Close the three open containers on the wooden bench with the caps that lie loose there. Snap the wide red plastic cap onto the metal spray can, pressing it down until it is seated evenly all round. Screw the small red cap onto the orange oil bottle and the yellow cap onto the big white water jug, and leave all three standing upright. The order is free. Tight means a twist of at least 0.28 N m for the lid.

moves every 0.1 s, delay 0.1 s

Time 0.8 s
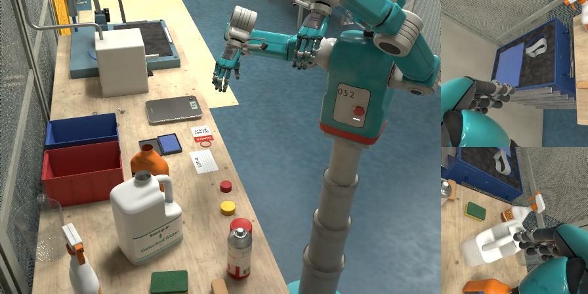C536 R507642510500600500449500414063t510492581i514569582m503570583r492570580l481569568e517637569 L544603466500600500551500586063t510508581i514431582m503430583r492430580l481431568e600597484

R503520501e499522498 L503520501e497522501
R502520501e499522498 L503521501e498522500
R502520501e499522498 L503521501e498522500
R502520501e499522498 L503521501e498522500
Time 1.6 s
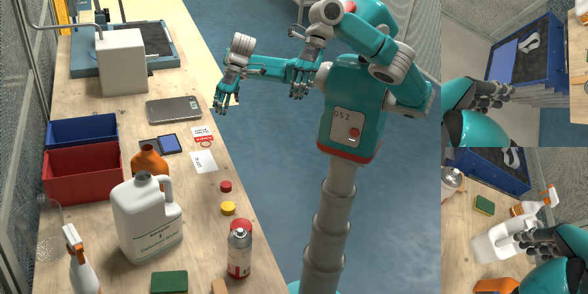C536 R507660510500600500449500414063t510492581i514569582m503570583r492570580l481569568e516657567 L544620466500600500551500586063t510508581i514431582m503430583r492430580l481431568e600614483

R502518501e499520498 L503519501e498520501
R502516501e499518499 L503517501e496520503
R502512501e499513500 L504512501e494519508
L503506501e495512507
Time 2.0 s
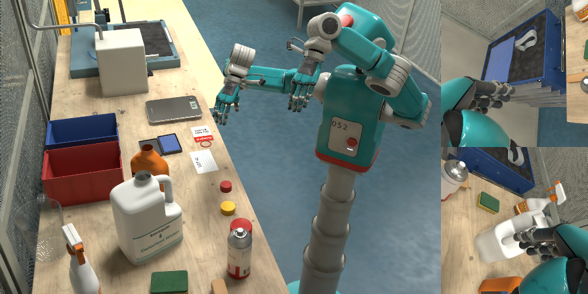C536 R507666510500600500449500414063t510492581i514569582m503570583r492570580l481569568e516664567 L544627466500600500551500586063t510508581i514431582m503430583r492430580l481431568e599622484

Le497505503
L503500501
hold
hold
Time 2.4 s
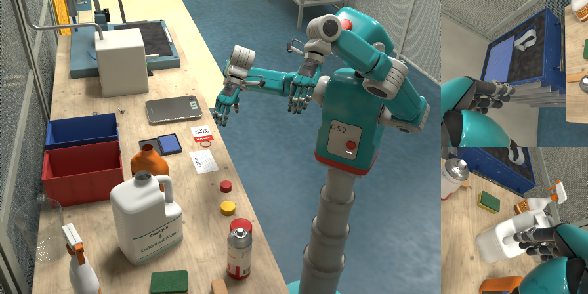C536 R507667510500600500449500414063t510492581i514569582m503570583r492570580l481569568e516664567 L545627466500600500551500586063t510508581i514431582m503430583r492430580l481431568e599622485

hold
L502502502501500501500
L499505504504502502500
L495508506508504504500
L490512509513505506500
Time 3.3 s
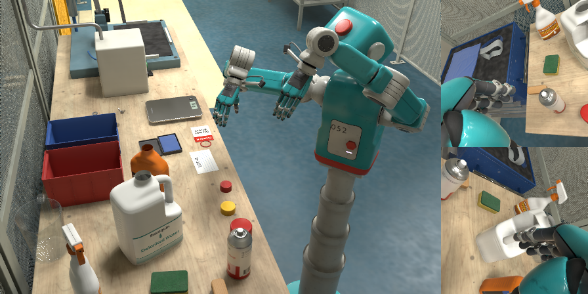C536 R507667510500600500449500414063t510492581i514569582m503570583r492570580l481569568e516665567 L536635475487593536563480575063t510508581i514431582m503430583r492430580l481431568e598629477

L489504533546505514500e501520479
L494494532553504513500e502527477
L501483527560503510500e502531477
L508472517567502506500e503535478
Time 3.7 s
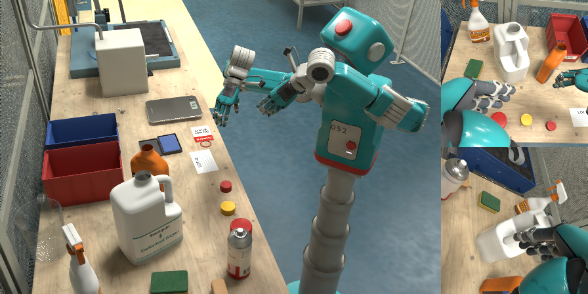C536 R507667510500600500449500414063t510492581i514569582m503570583r492570580l481569568e516665567 L531634489478543588574449544063t510508581i514431582m503430583r492430580l481431568e600639467

L515463503573502502500e508539478
L523459484577504498500
L529461463581507494500
L534470443583511490500
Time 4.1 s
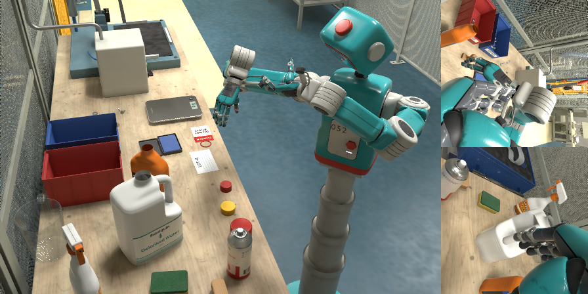C536 R507667510500600500449500414063t510492581i514569582m503570583r492570580l481569568e516665566 L538616486481442579575439473063t510508581i514430582m503430583r492430580l481431568e604657458

L537484428584516487500e521550491
L539502419583521487500e525550496
L540522418582526488500e528550502
L539540425580531489500
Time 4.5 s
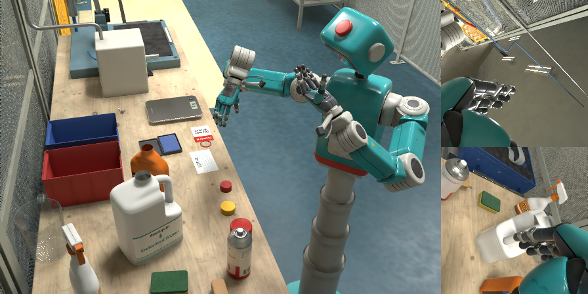C536 R507667510500600500449500414063t510492581i514569582m503570583r492570580l481569568e516665566 L552611453471406479551503414063t510508581i514430582m503430583r492430580l481431568e615678456

L537554438577534491500
L535563456574536493500
L533567475570536495500
L532568488566532495500
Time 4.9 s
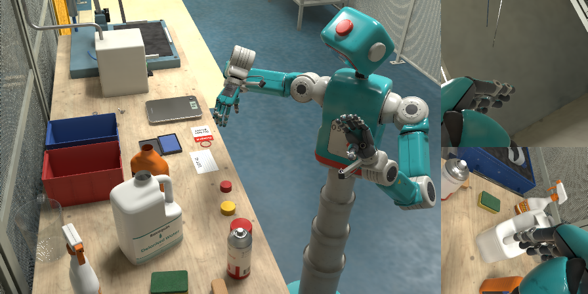C536 R507667510500600500449500414063t510492581i514569582m503570583r492570580l481569568e516665566 L566636428434473430519584450063t510508581i514430582m503430583r492430580l481431568e632696463

L533568493560524495500e538523526
L535568493553515494500e535518528
L538567494547509494500e533513529
L541562498544505494500e532507528
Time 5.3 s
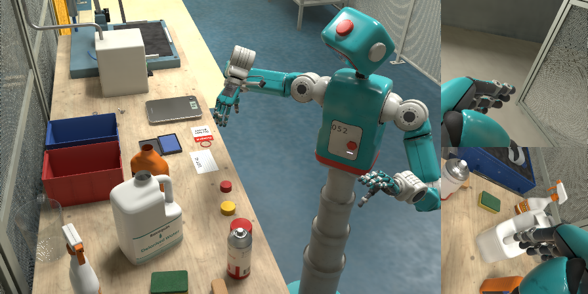C536 R507667510500600500449500414063t510492581i514569582m503570583r492570580l481569568e516665566 L580667425415530456521594525063t510508581i514430582m503430583r492430580l481431568e648704475

L542555504540503494500e531503527
L541547509537502495500e529499525
L539540513534501495500e526495523
L536532517531501495500
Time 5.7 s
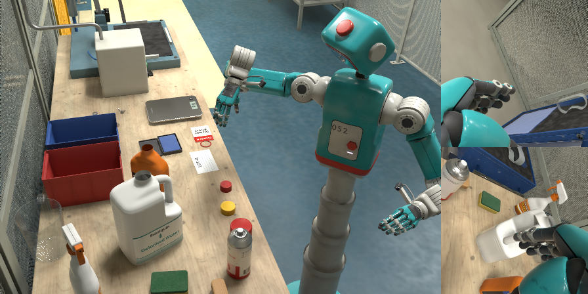C536 R507667510500600500449500414063t510492581i514569582m503570583r492570580l481569568e516665567 L597690428417554486529563572063t510508581i514430582m503430583r492430580l481431568e661704486

L532525519528501496500
L528520519525501497500
L525515518522501497500
L521510517519501497500e515488510
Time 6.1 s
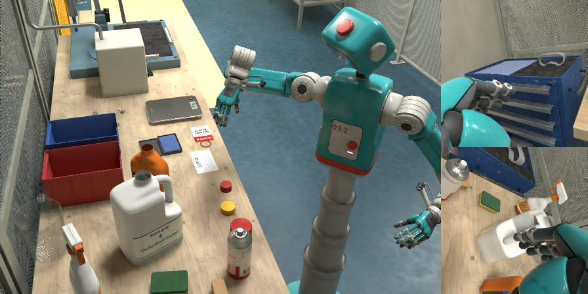C536 R507667510500600500449500414063t510492581i514569582m503570583r492570580l481569568e516665566 L610701436420559511533528590063t510508581i514430582m503430583r492430580l481431568e669700494

L518507515516501497500e514487508
L514505513513501498500e511489506
L511503511511501499500
L508502509508501499500
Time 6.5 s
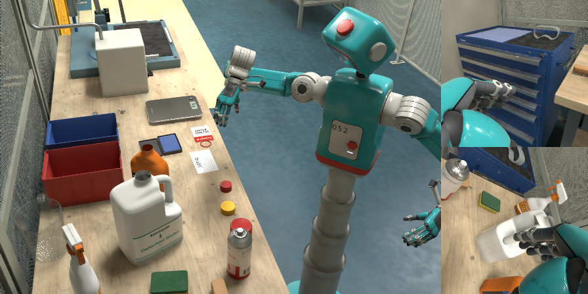C536 R507667510500600500449500414063t510492581i514569582m503570583r492570580l481569568e516665567 L617703442422558525535506594063t510508581i514430582m503430583r492430580l481431568e673695497

L506501506504501499500
hold
L501499501501500500500
hold
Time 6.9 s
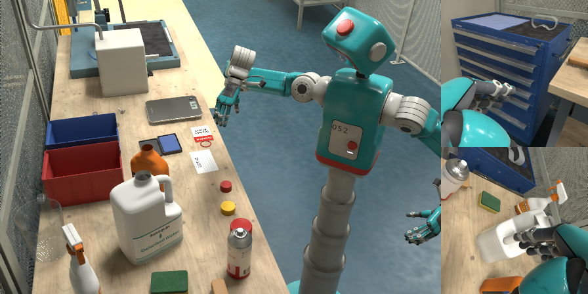C536 R507667510500600500449500414063t510492581i514569582m503570583r492570580l481569568e516665567 L619704444423557529536500593063t510508581i514430582m503430583r492430580l481431568e674695498

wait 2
L501500501
hold
Rt500497499i500504498m500502499
Rt500491496i500510495m500507497r500504498l500502499
Rt500487492i500515491m500512493r500510494l499506495
Rt500486490i500516489m500514491r500513492l499509493
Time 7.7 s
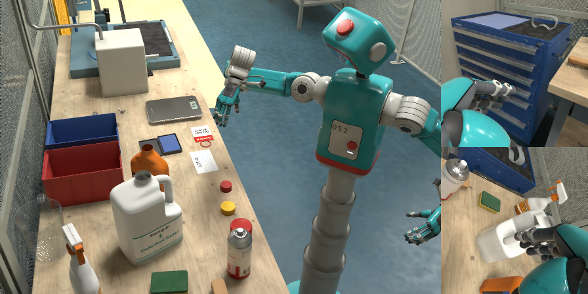C536 R507667510500600500449500414063t510487579i514574580m503574581r492572579l481570567e516665567 L619704444423557530536500593063t510508581i514430582m503430583r492430580l481431568e674695498

Rt499491492i500511491m500510492r500513491l498512488
Rt499495495i500507493m500507494r500509493
Rt500498498i500504496r500506495l499506493
Rt501499499i500503496
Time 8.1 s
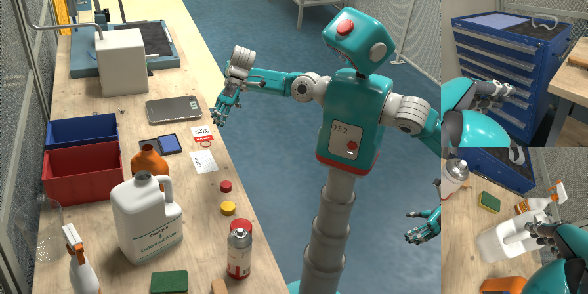C536 R507667510500600500449500414063t509476570i514586573m502586572r492586570l480580558e516665567 L619704444423557530536500593063t510508581i514430582m503430583r492430580l481431568e674695498

Ri500502497r500501499
R501501500t500502502i500499500m500496503r500496503l501499501
R502505498
R503511494
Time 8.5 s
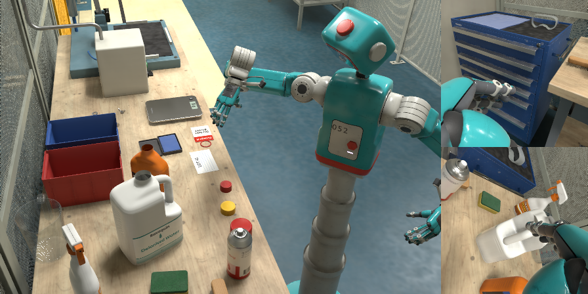C536 R508668509500600500449500414063t510477571i513584574m502585573r492585570l481580558e516665566 L619704444423557530536500593063t510508581i514430582m503430583r492430580l481431568e674695498

R504521488t500502501m500499501
R505530482i501502498
R506537477e499500497
R506541474t500500501e497510489
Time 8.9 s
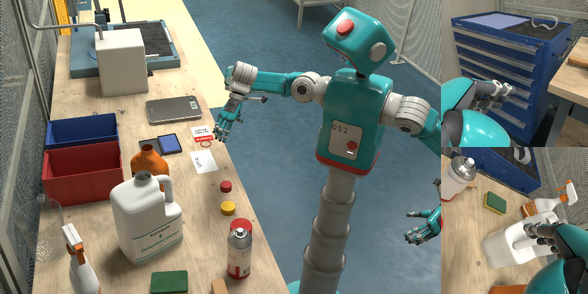C536 R509680502500600500449500414063t510478572i514583575m503584574r492584571l481579559e515667566 L619704444423557530536500593063t510508581i514430582m503430583r492430580l481431568e674695498

R507543473
R508543472
R508544472
R508544472i500502498
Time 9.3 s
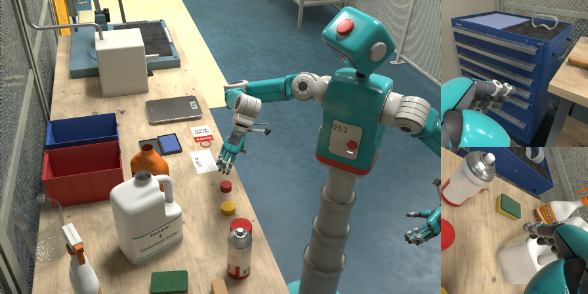C536 R512699489500600500449500414063t510478573i514584575m503584574r492584571l481580558e515680556 L619704444423557530536500593063t510508581i514430582m503430583r492430580l481431568e674695498

R508543473
R508541475l500501499
R507537478i500502498
R505530481i500502498
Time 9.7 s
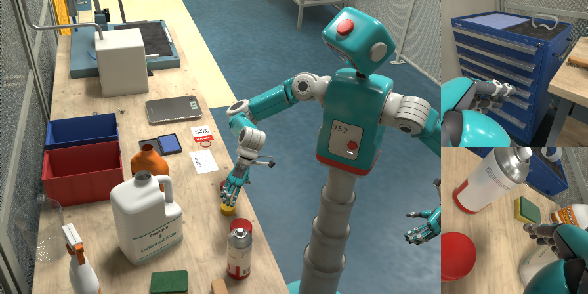C536 R515716478500600500449500414063t510478573i514583575m503584574r492584571l481580558e520692546 L619704444423557530536500593063t510508581i514430582m503430583r492430580l481431568e674695498

R503521487i500502498
R502512493
R501505499
hold
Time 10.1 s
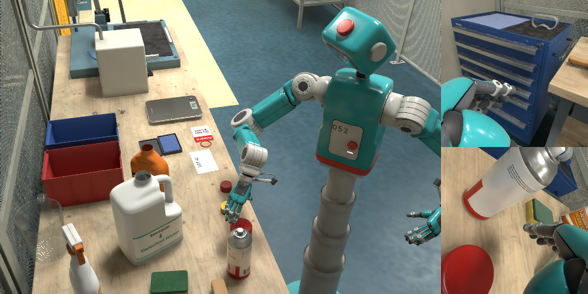C536 R516723474500600500449500414063t510478573i514583575m503584574r492584571l480581557e522695543 L619704444423557530536500593063t510508581i514430582m503430583r492430580l481431568e674695498

hold
R500499501
Ri500502498
Ri500502498
hold
R500499502
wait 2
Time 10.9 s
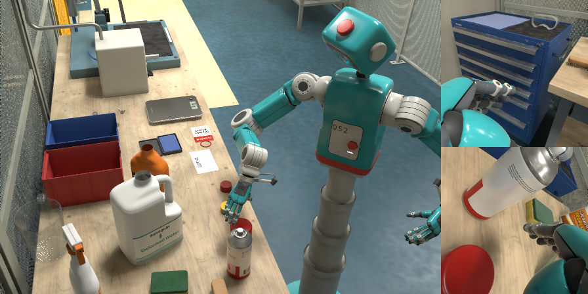C536 R516723474500600500449500414063t510478573i514583575m503584574r492584571l480581557e522695543 L619704444423557530536500593063t510508581i514430582m503430583r492430580l481431568e674695498

hold
R501504501i500502498
R502511501
R502519501
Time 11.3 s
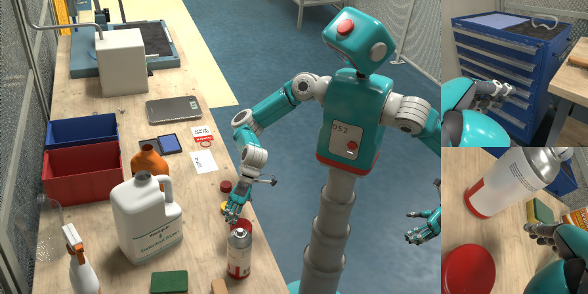C536 R516725474500600500449500414063t510478573i514583575m503584574r492584571l480581557e523696543 L619704444423557530536500593063t510508581i514430582m503430583r492430580l481431568e674695498

R502524501i500502498
R502526501i500502498
R501523501i500502498
R500517501
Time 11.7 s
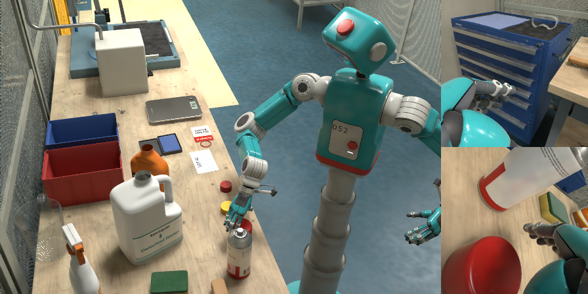C536 R517735474500600500449500414063t510478573i514583575m503584574r492584571l480581557e526699543 L619704444423557530536500593063t510508581i514430582m503430583r492430580l481431568e674695498

R500511501
R500505501
hold
hold
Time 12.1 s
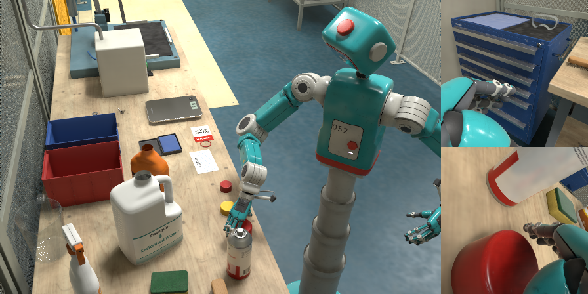C536 R516738474500600500449500414063t510478573i513583575m503584574r492584571l480581557e527700543 L619704444423557530536500593063t510508581i514430582m503430583r492430580l481431568e674695498

Ri500502498
Ri500502498
hold
hold
R501500500
hold
R500499500
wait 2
Rt500501501i500499500m500498502r500498502l501498502
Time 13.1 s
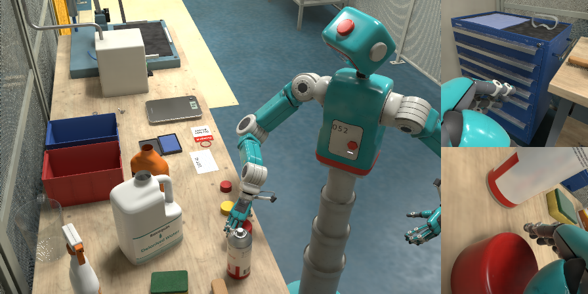C536 R516738473500600500449500414063t510478573i514584575m503584574r492584571l480581557e527700543 L619704444423557530536500593063t510508581i514430582m503430583r492430580l481431568e674695498

Rt500505503i500482508m500495503r500496503l501496504
Rm500495503r500495503l501496504
Rm500495503r500495503l500496504
Ri501496500m500496503r500496503l500496504
Rt500499500i501504499m500496503r500496503l500496503
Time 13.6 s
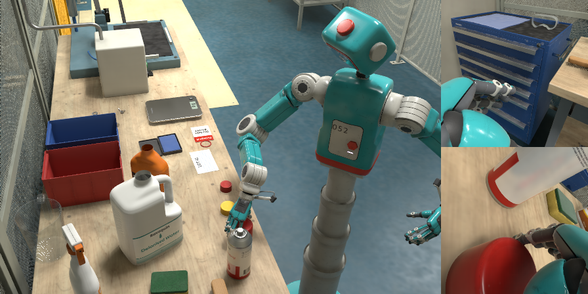C536 R516738473500600500449500414063t510483576i513565584m503578578r492579575l481576562e527700543 L619704444423557530536500593063t510508581i514430582m503430583r492430580l481431568e674695498

Rt500496498m500495503r500496503l500496503
Rm500495503r500495503l500493505
Rm500495503r500495503l500496503
Rm500495502r500494502l500496503
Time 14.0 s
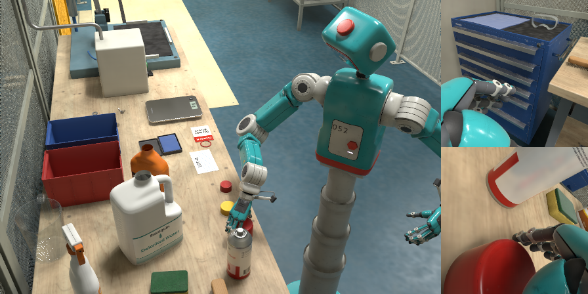C536 R516738473500600500449500414063t510479574i514569582m503573581r492574579l481570567e527700543 L619704444423557530536500593063t510508581i514430582m503430583r492430580l481431568e674695498

Rt500500499m500494501r500494501l500497502
Rm500494500r500495500l500497502
Rr500495500l501496502
Rm500495500r500494500l501496502
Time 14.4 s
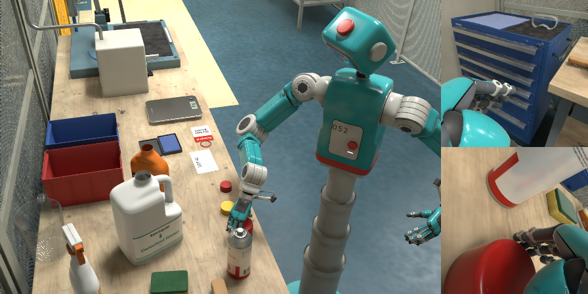C536 R516738473500600500449500414063t510479573i514569582m503566583r492567580l481566569e527700543 L619704444423557530536500593063t510508581i514430582m503430583r492430580l481431568e674695498

Rt500499500m500495500r500494500l500496502
Rt500499499m500495500r500494500l500496502
Rm500495500r500494500l500496501
Rm500495500r500495500l500495501
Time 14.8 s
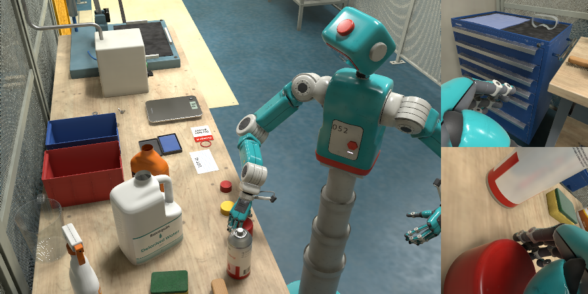C536 R516738473500600500449500414063t510478573i514569582m503560583r492559580l482560572e527700543 L619704444423557530536500593063t510508581i514430582m503430583r492430580l481431568e674695498

Rt500499499m500495500r500495500l500495500
Rm500495500r500495500l500495500
Rt500502502i500499501m500499500r500502500l500501500
Rt500507505i499495502m500499500r500504500l500505500
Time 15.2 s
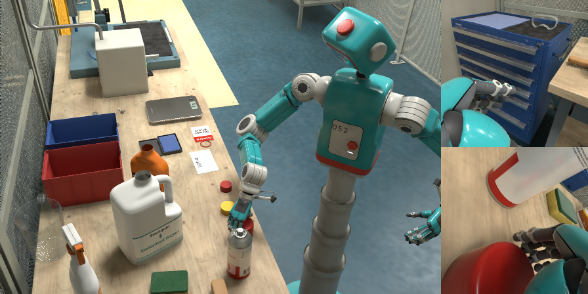C536 R516738473500600500449500414063t510477571i514569582m503555583r492553580l482554572e527700543 L619704444423557530536500593063t510508581i514430582m503430583r492430580l481431568e674695498

Rt500512507i499492502m500498499
Rt500506503i500497501m500498499
Rt500503501i500499500m500496499r500499500l500499500
Rt499504501i500498499m500492499r500496500l500496500
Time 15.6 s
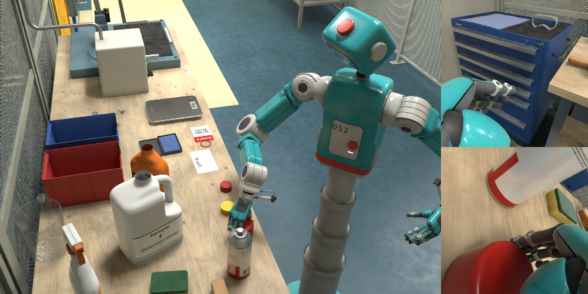C536 R516738473500600500449500414063t510483577i514562584m503557583r492558580l482559572e527700543 L619704444423557530536500593063t510508581i514430582m503430583r492430580l481431568e674695498

Ri500496500m500491499
Rt499505503i500496500m500491499
Rt499506503i500497500m500490499r500498500l500499500
Rt499507503i500496500m501489498r500497500
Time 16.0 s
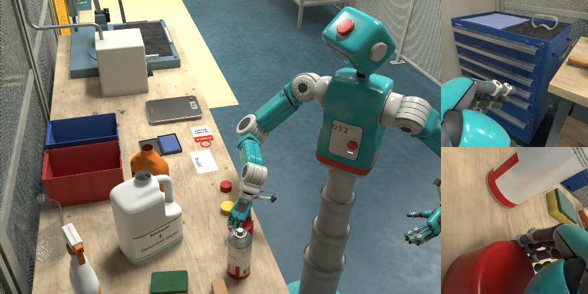C536 R517738473500600500449500414063t510484577i514558584m502556583r492555580l482555572e527700543 L619704444423557530536500593063t510508581i514430582m503430583r492430580l481431568e674695498

Rt498508503i500496500m501488498
Rt498509503i500496500m501487498l500499500
hold
Rt496508502r501497500
hold
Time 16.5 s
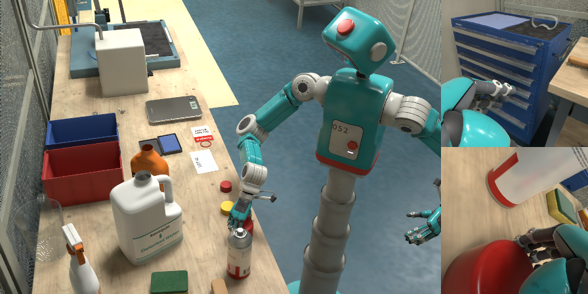C536 R516738473500600500449500414061t511486578i514557584m503557583r492555580l482554572e527700543 L619704444423557530536500593063t510508581i514430582m503430583r492430580l481431568e674695498

hold
R500496502
R500490502
R499482500
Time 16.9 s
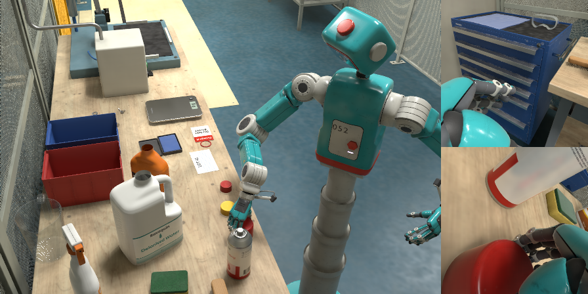C536 R516737474500600500449500414060t510487579i514557584m503557583r492556580l482554572e526699543 L619704444423557530536500593063t510508581i514430582m503430583r492430580l481431568e674695498

R498476499
R497467497
R495461494
R492457490
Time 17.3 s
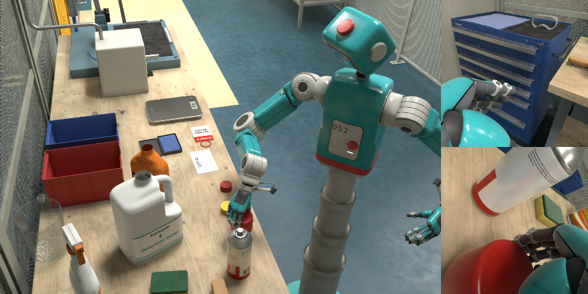C536 R515725472500600500449500414060t510487579i514557584m503557583r492556580l482554572e523696541 L619704444423557530536500593063t510508581i514430582m503430583r492430580l481431568e674695498

R491455488
R491455486
R490456484t498508502r500497500
R492461485
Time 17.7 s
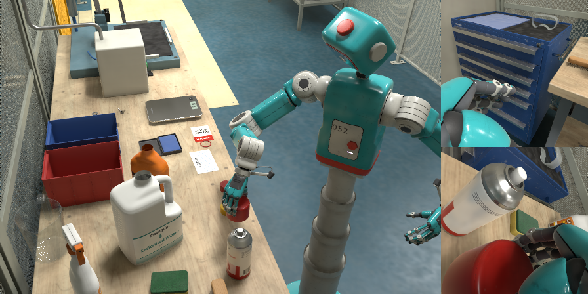C536 R511707466500600500449500414060t510487579i514557584m503557583r492556580l482554572e520688531 L619704444423557530536500593063t510508581i514430582m503430583r492430580l481431568e674695498

R494469487
R496479491
R498487494
R499493498
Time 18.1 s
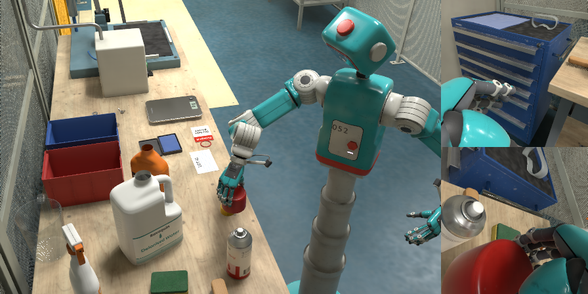C536 R509695461500600500449500414060t511487579i514557584m503557584r492556581l482554572e520683524 L619704444423557530536500593063t510508581i514430582m503430583r492430580l481431568e674695498

hold
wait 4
R500500502
hold
hold
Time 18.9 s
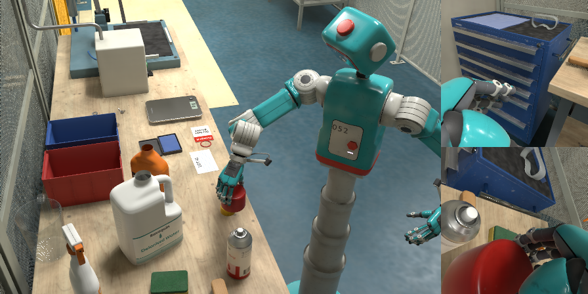C536 R509694460500600500449500414060t511487579i514557584m503557584r492556581l482554572e520683524 L619704444423557530536500593063t510508581i514430582m503430583r492430580l481431568e674695498

hold
R501500498
R503499493
R505500484
R507501476
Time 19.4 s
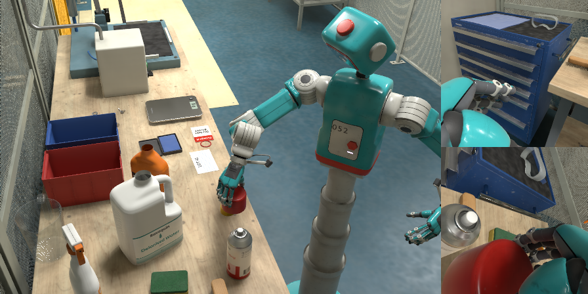C536 R509694456500600500449500414060t511487579i514557584m503557584r492556581l482554572e521682520 L619704444423557530536500593063t510508581i514430582m503430583r492430580l481431568e674695498

R507501470
R507502469
R506505475
R505508483
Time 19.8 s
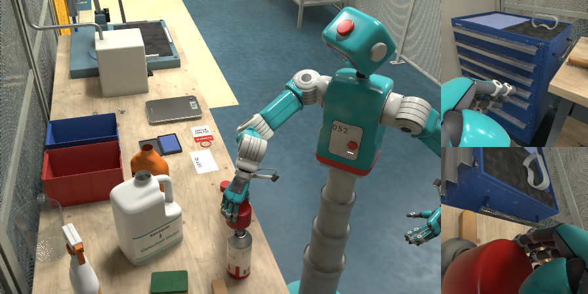C536 R512696443500600501449501414060t511487579i514557584m503557584r492556581l482554572e527678509 L619704444423557530536500593063t510508581i514430582m503430583r492430580l481431568e674695498

R502512491
R501514498
R500512501
R500508502
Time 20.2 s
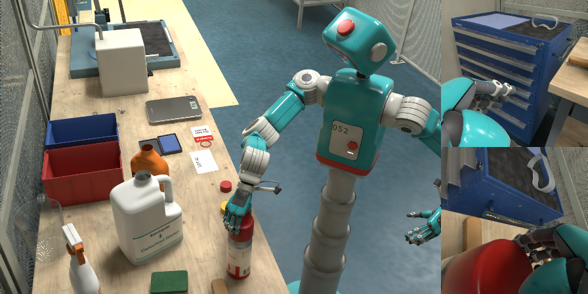C536 R513701440500600500449500414060t511487579i514557584m503557584r492556581l482554572e530680508 L619704444423557530536500593063t510508581i514430582m503430583r492430580l481431568e674695498

hold
hold
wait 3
R499499503
hold
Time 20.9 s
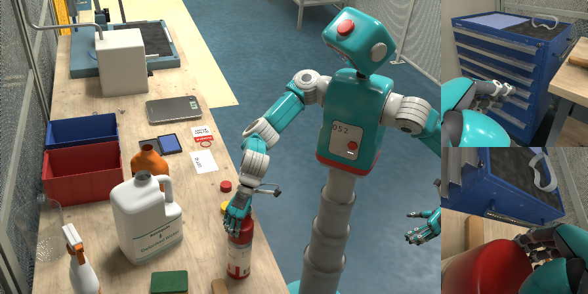C536 R513702440500600500449500414060t511487579i514557584m503557584r492556581l482554572e530680508 L619704444423557530536500593063t510508581i514430582m503430583r492430580l481431568e674695498

R500499503
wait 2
R500500502t496511503i499493500m501485497
R500501502t497523504i499485499m501481496r501494500
R500503502t498528504i499483499m500480495
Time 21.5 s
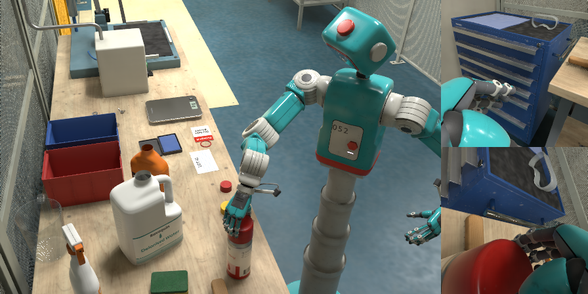C536 R513702441500600500449500414060t510487579i514557584m503558584r492556581l482554572e529680508 L619704444423557530536500593063t510508581i514430582m503430583r492430580l481431568e674695498

R500504502t498530503i499481497m500476494l500497500
R500504502t498533502
R500505502m501477494
R500505502
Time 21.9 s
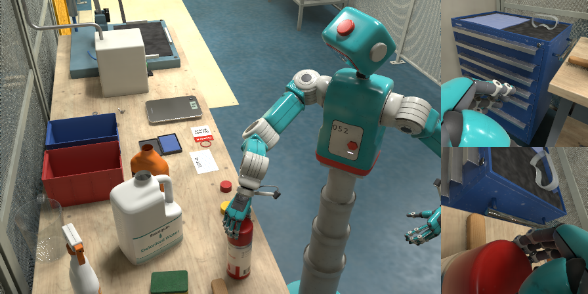C536 R513705441500600500449500414059t511488580i514557584m502557584r492556581l482551572e530681508 L619704444423557530536500593063t510508581i514430582m503430583r492430580l481431568e674695498

R500505502
R500507502
R500509502
R500510502
